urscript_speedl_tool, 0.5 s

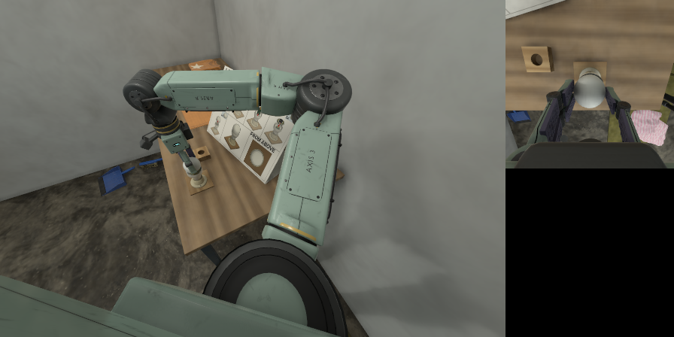R -209 424 367, 8 100 4, 45 0 -89, 52. Base. Camera 542, 0 78 63, 100 0 0

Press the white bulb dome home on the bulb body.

speedl(in_tool([-0.001, 0.006, 0.021, 0.00, 0.00, 0.00]), a=5)
rq_move(164)
set_base([0.000, 0.000, 0.000])
